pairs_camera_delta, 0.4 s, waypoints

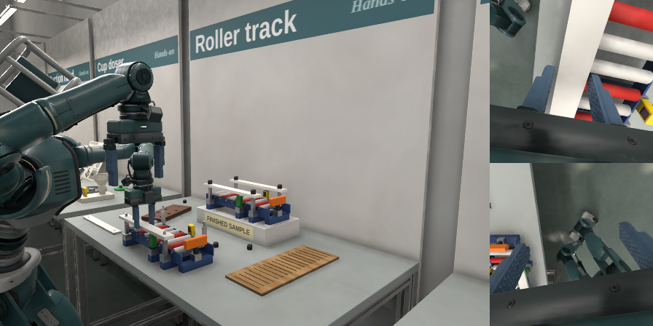R -232 28 764, -1 99 13, -56 10 -82, 110. L -335 202 1181, 0 99 13, 73 -9 68, 42. Base. Camera 468, 1 -99 -13

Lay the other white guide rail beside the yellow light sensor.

L: position x=+0 y=-47 z=-6 | base forward=+0 left=+0 turn_left=+0.0
